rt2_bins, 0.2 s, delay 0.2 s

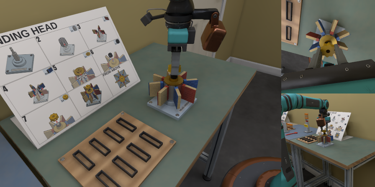R 403 345 138, 0 0 -100, 84 -55 0, 35. Camera -6 640 408, 74 -33 -59, -43 -90 -4

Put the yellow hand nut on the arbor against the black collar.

0 128 128 128 128 128 129 141
